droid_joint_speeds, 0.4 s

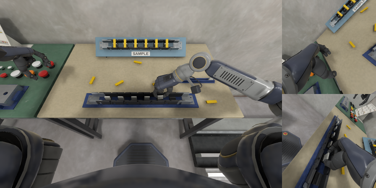R joints 55 79 -91 106 106 -64 -43, 385 -99 899, -5 1 -100, 1 100 1, 13, tips 15 27 124, 15 66 125, 7 45 63, -10 43 56, -22 41 51. L joints 90 81 -61 97 88 -83 -6, 433 437 1032, 0 0 -100, -98 17 0, 64, tips 15 -7 125, 24 -86 126, 6 -86 126, -10 -40 66, -21 -40 59. Torso joints 525. Base. Head 0 58. Camera 102 1 1372, 53 0 -85, 0 -100 0

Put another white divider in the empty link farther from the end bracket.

[0.12, -0.15, 0.00, -0.01, 0.03, 0.03, -0.18, 1.00, 0.000, 0.000, 0.000, 0.000, 0.000, 0.000, 0.000, 0.000, 0.000, 0.000, 0.000, 0.000, 0.000, 0.000, 0.000, 0.00, 0.00, 0.00, 0.00, 0.00, 0.00, 0.00, 0.33, 0.000, 0.000, 0.000, 0.000, 0.000, 0.000, 0.000, 0.000, 0.000, 0.000, 0.000, 0.000, 0.000, 0.000, 0.000, -0.001, 0.000, 0.000, 0.000, 0.00, 0.00]
